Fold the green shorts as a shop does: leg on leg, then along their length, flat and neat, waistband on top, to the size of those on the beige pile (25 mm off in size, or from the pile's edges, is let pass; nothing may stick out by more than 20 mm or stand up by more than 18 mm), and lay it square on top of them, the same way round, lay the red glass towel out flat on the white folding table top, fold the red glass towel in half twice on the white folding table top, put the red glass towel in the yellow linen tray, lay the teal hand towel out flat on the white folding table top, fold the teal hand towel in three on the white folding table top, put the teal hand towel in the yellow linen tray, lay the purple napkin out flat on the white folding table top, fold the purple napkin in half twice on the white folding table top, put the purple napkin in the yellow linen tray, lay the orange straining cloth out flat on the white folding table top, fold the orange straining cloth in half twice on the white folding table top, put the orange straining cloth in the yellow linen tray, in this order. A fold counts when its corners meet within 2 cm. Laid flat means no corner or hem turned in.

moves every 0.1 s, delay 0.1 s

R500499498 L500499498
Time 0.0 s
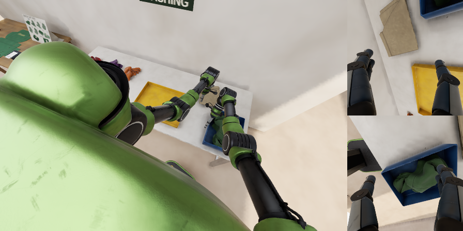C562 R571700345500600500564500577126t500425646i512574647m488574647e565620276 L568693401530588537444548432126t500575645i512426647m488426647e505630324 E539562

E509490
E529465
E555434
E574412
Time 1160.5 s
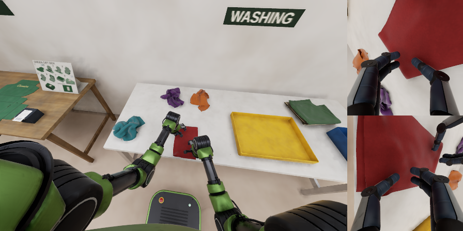C552 R529707336482580558483439578023t500479646i512519647m488519647e554661234 L513707368551579533437561453024t500522646i512481647m488481647e460654280 E508552

R503493487504502510500i500502500m500502500 L487492471496486487500i500498500
R503494487504502510500t500498500i500502500m500502500 L488493469496486487500t500502500i500497500m500498500
R504495486504502510500t500498500i500502500m500502500 L488495468497486488500i500498500
R504496486503503510500t500497500i500503500m500503500 L489496467497486488500t500503500i500498500m500498500
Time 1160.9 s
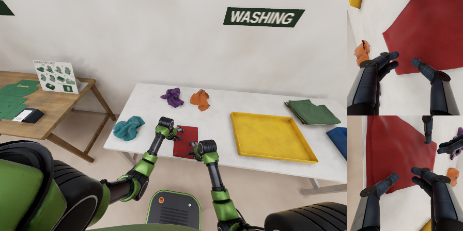C552 R530705333475575562492435576027t500477646i512521647m488521647e556661227 L509704359556572540456567440027t500523645i512478647m488478647e454658269 E508552

R503497486503503510500t500498500i500502500m500502500 L489497466497487488500t500502500m500498500
R503498487503502509500t500498500i500502500m500502500 L491497466497487488500t500503500i500498500m500497500
R502499486503502509500 L491498466497487488500i500498500
R502500486504502509500t500497500i500503500m500503500 L492499466497487488500t500503500i500496500m500497500
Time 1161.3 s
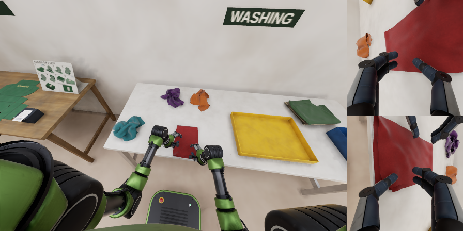C552 R531704328469569565502432573032t500475646i512524647m488524647e556660220 L505702348559566547476570432032t500525645i512476647m488476647e447661254 E508552

R502500485505502507500 L493499466499490491500i500497500
R501500484505501504500t500497500i500504500m500504500 L495500466502493495500t500503500i500496500m500496500
R500499483505500502500t500497500 L496500466504496498500
R500500483505499501500t500497500i500504500m500503500 L495502466505498500500t500504500i500496500m500496500
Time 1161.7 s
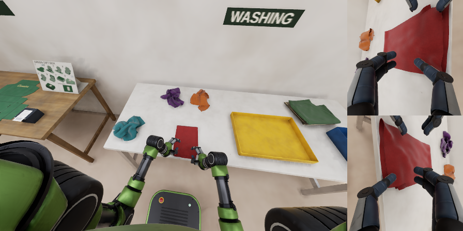C552 R531704323465563569509429570038t500472646i512527647m488527647e555658212 L503702336559560554491571430038t500528645i512473647m488473647e442660239 E508552

R499501482505499500500t500497500m500503500 L495502466505499501500
R499501482505499500500t500497500i500503500m500503500 L495503465506498501500t500504500i500497500m500497500
R498501482507499500500t500495500i500505500m500505500 L496505466507498501500t500505500i500496500m500495500
R499503483508499500500t500497500i500503500 L496508468508498501500t500504500
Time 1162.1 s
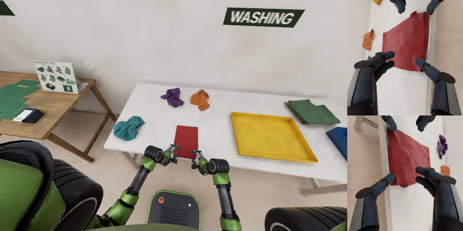C552 R531704318463559572509425565045t500469646i512530647m488530647e555656204 L502703325557557559492575435046t500532645i512469647m488469647e435658227 E508552

R499512487510499500500t500492500i500508500m500508500 L497516478510498500500t500507500i500492500m500492500
R499522492511499499500t500497500i500503500m500503500 L498524487511499499500t500503500i500496500m500496500
R500531496510500499500t500491500i500509500m500509500 L499531494511500499500t500508500i500491500m500492500
R500533499510500498500t500497500i500503500m500503500 L500532499510500499500t500503500i500496500m500497500
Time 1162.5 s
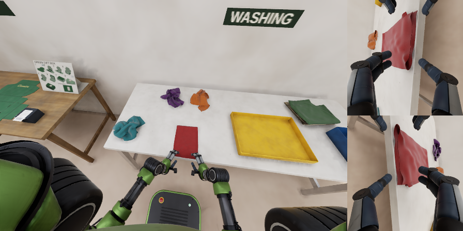C552 R531709314463550578508417556056t500463646i512536647m488536647e556653196 L501709318556550566493583444057t500538645i512463647m488463647e427654219 E508552

R502531505508500499500t500492500i500508500m500508500 L501530506508500499500t500507500i500492500m500493500
R502527510507500499500 L501526512506500499500t500505500i500495500
R502522513 L501521514504500499500
R501517510502500499500 L501517511
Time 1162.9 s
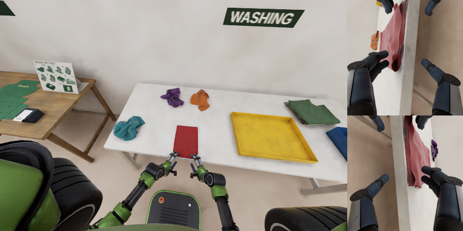C552 R531719316463542583507412548071t500455646i512543647m488543647e556653196 L501719320556543571494588452071t500545646i512456647m488457647e426654219 E508552

R501510506 L501511506501500500500
hold
R500501500
hold
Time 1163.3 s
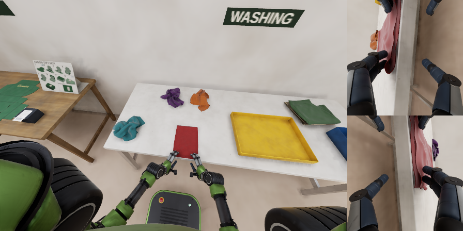C552 R532722318463541583506412547073t500454646i512544647m488544647e556654199 L502723322556541571494588453073t500546645i512456647m488456647e428655221 E508552

hold
R500501500 L500501500
R500503501 L500503500
R499505501501500500500 L499505500
R499506500 L499506499
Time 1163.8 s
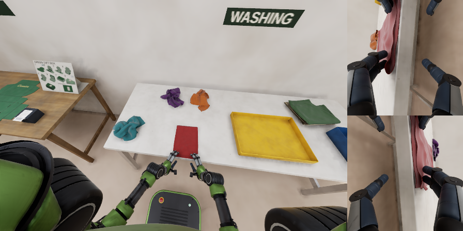C552 R531723318463542583506412547073t500454646i512544647m488545647e556654199 L502723323556541571494588453073t500546645i512456647m488456647e428655222 E508552

R499504496 L498505497
R499503493 L498503494
R498502491m500496500 L498502491m500504500
R498501491 L499501490m500506500
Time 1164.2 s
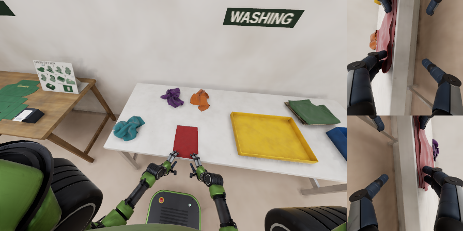C552 R531724318463541584506411546075t500454646i512544647m488549647e556654199 L501725322556541572494588454075t500546645i512455647m488451647e428655222 E508552

R498500490m500493500 L499501490m500507500
R498500490m500492500 L499501490m500508499
R499500490 L498501489m500509499
R499500490t500501500i500499500m500497500 L498501489t500499500m500503500
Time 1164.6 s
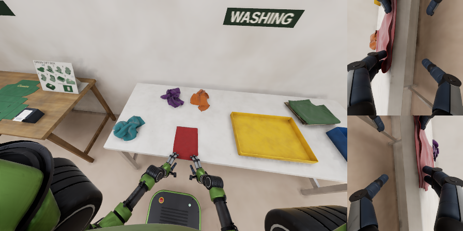C552 R531724314464541584506411546075t500454646i512544647m488549647e557653196 L501725319556541572494589454075t500546645i512455647m488451647e426654220 E508552

R499500490t500505500i500496500m500496500 L498501489t500495500i500504500m500504501
R498500490t500501500i500499500m500499500 L498501490t500499500i500500499m500502501
R499500492t500506500i500495500m500494500 L499500492t500495500i500504500m500507501
R499500494t500498500i500502500m500495500 L500500493t500502500i500499500m500507500
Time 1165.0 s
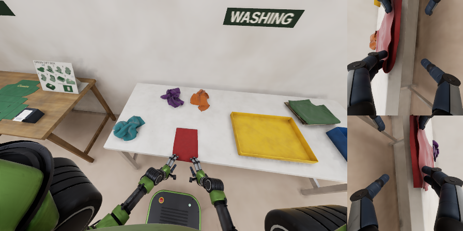C552 R530724311463541584506411546071t500457646i512543647m488549647e558652194 L500725315556541572494588454073t500543646i512456647m488450647e424653219 E508552

Rm500494500 Lm500508500
Rm500494500 Li500499500m500508500
Rm500493500 Lt500502500m500509500
Rm500493500
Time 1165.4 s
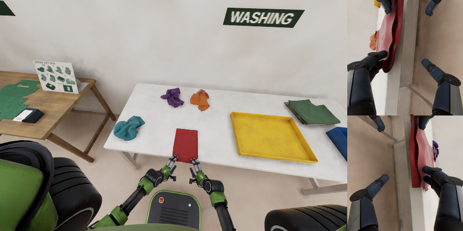C552 R530724310463541584506411546073t500455646i512544647m488547646e558651193 L500724314556541572494589454074t500545646i512456647m488452647e422653218 E508552

Rm500492500 Lm500510499
Lm500510499
Rm500492500 Lm500511499
Rm500491500 Lm500511500
Lm500511500
Rt500501500i500499500m500494500 L499502499t500499500i500501500m500509500
R500501500501500500500t500502500m500497500 L499501500501500500500t500498500m500504500
R500500501502500500500t500507499i500495500m500494500 L499500501502500500500t500494500i500505500m500506501
R501499503505500500500t500505500i500492500m500499500 L499499503505500500500t500495500i500508500m500501500
R501497506508500499500t500505500i500494500m500499500 L500497505507500499500t500494500i500506500
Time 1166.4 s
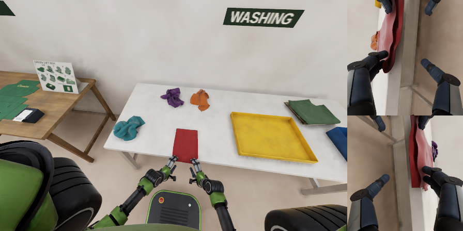C552 R530724310463539584506410544068t500459645i512542647m488546647e558651193 L500724314557540572494589456069t500542646i512458647m488453647e422653218 E508552

R501495506508500499500t500511500i500489500m500501500 L500495506508500499500t500488500i500512500
R501493506t500502500i500499500m500498500 L501492505t500495500i500504500m500501500
R501492504t500505499i500496499m500494500 L501491504t500496499i500503499m500506500
R501491503t500505500i500494500m500491500 L501491503t500497500i500504500m500505500
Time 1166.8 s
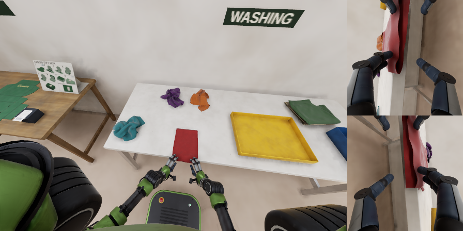C552 R530722312464533587505407537057t500466646i512534647m488545647e558651192 L500722316557533575495593463056t500533646i512467647m488454646e422653218 E508552

R500490502499500500500t500512500i500488500m500488500 L500491503499500500500t500488500i500512500m500512500
R500490502497500500500t500511500i500488500m500488500 L500491502496500501500m500512500
R500490502495500501500t500512500i500488500m500488500 L500490502495500501500t500488500i500512500m500512500
R501490502493500501500t500509500i500491500m500492500 L501489502494500501500t500491500i500509500
